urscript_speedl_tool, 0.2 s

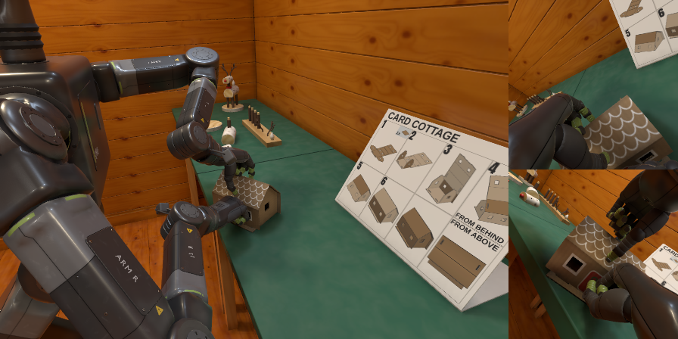R -70 492 674, 27 88 39, 50 -47 72, 0, tips 34 68 102, 20 43 62, 6 40 64, -10 38 59, -22 37 55. L -48 401 735, 15 97 17, -64 23 -74, 34, tips 15 -13 125, 15 -81 125, 6 -44 74, -10 -40 66, -21 -39 60. Base. Camera 503, -2 44 90, 100 4 0

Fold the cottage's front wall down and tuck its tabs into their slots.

speedl(in_tool([-0.035, -0.059, -0.056, 0.00, 0.00, 0.00]), a=5) # right
rq_move(255) # right
set_thumb([0.006, -0.010, 0.010]) # right
set_index([0.000, 0.000, 0.000]) # right
set_middle([0.000, 0.000, 0.000]) # right
set_ring([0.000, 0.000, 0.000]) # right
set_little([0.000, 0.000, 0.000]) # right
speedl(in_tool([-0.005, -0.025, -0.095, 0.00, 0.00, 0.00]), a=5) # left
rq_move(102) # left
set_thumb([-0.001, 0.069, -0.005]) # left
set_index([-0.001, -0.076, 0.001]) # left
set_middle([0.000, 0.000, 0.000]) # left
set_ring([0.000, 0.000, 0.000]) # left
set_little([0.000, 0.000, 0.000]) # left
set_base([0.000, 0.000, 0.00])
